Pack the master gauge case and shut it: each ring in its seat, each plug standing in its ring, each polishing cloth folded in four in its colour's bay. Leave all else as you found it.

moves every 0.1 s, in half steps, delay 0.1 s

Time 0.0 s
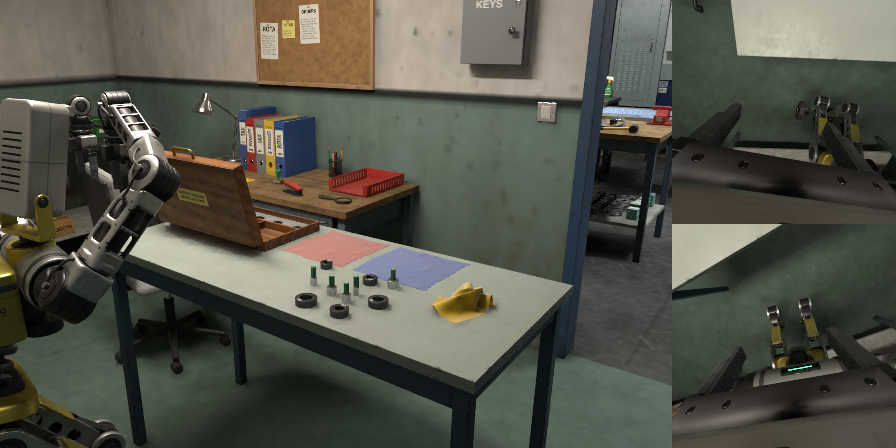C517 R371590613500600500564500423110e406569560 L308600707500600500564500424110e259577665

hold
R500496500 L500496500
R500488500e500488500 L500488500e500488500
R500478500e501476498 L500478500e499476502
R500468500e503466500 L500468500e499466502
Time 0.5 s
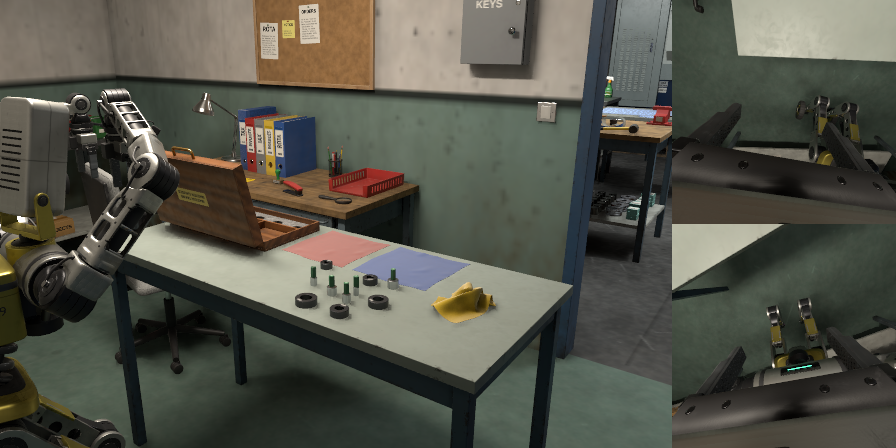C517 R371587613500600500564500423110e406566560 L308597707500600500564500424110e259574665

R500458500e500460500 L500458500e500458500
R500448500e496454502 L500448500e504452498
R500446500e494454500 L500446500e504452498
R500454500e497456500 L500454500e501456498
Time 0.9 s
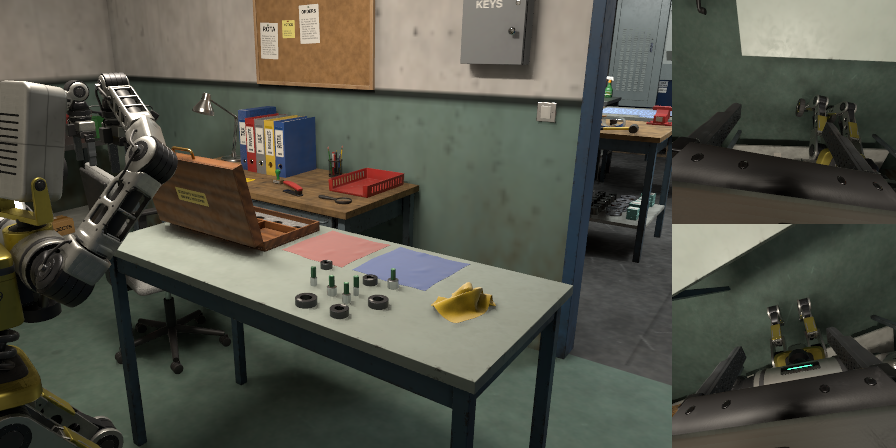C517 R371576613500600500564500423110e405556560 L308586707500600500565500424110e260564664

R500460500e500460500 L500460500e500460500
R500460500e500460500 L500460500e500460500
R500462500e500460500 L500462500e499460502
R500462500e500460500 L500462500e500460500
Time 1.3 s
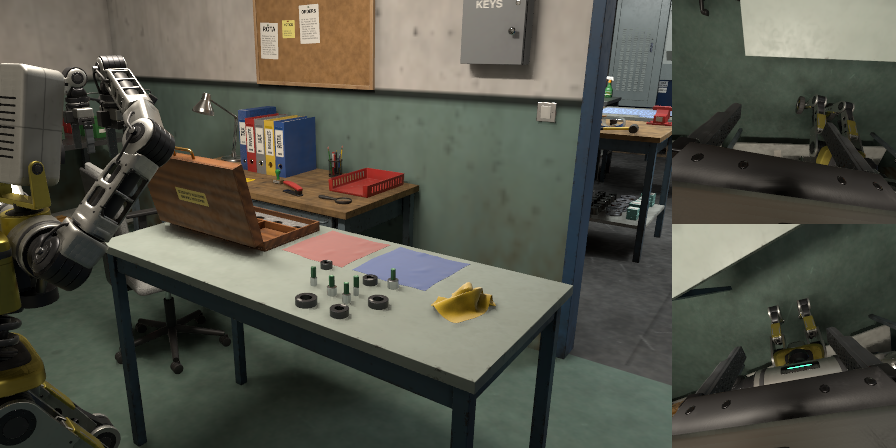C517 R371567613500600500564500423110e405547560 L308577707500600500564500424110e260555664

R500460500e500460500 L500460500e500460500
R500460500e500460500 L500460500e500460500
R500460500e500460500 L500460500e500460500
R500462500e500460500 L500462500e500460500
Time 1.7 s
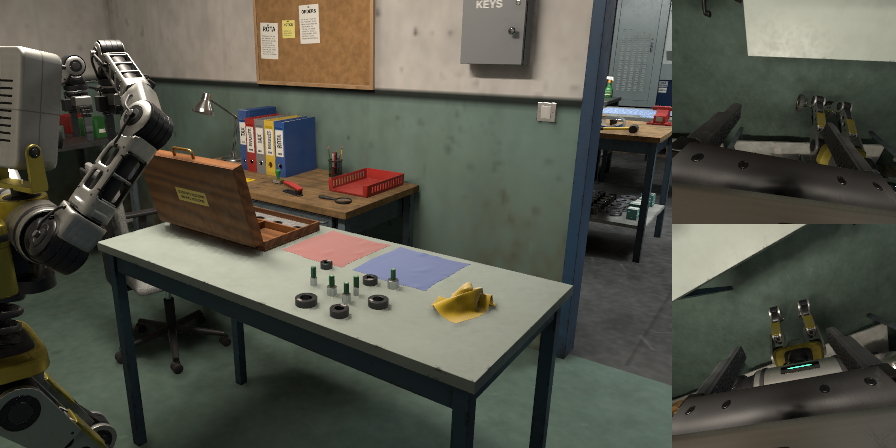C517 R371558613500600500564500423110e405538560 L308568707500600500565500424110e260546664

R500460500e500460500 L500460500e500460500
R500460500e502460501 L500462500e499460502
R500458500e500458500 L500458500e500458500
R500458500e500458500 L500458500e500458500
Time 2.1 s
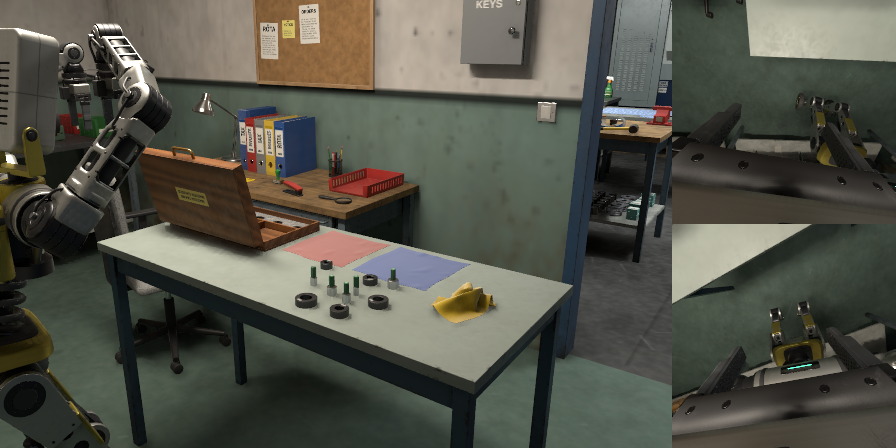C517 R371549613500600500564500423110e405529560 L308559707500600500564500424110e260537664

R500462500e500460500 L500460500e499460502
R500470500e506462500 L500470500e496464502
R500480500e507472498 L500480500e493474502
hold
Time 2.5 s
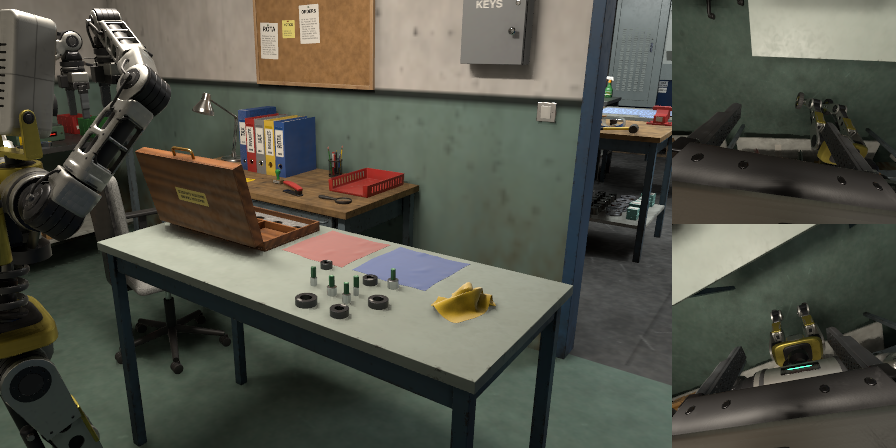C517 R371543613500600500564500423110e406521560 L308553707500600500564500424110e259530665

hold
hold
hold
hold
R526500504507494495500e504492480
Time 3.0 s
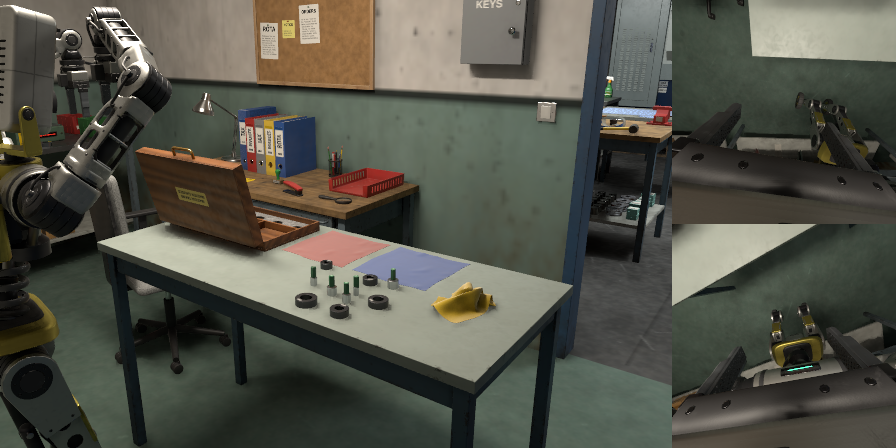C517 R371543613500600500564500423110e406521560 L308552707500600500564500424110e259530665

R553502506511490491500e507486458
R564502505512488489500e508486451
R566502506515488489500e509490453
R563502507515488489500e516500461
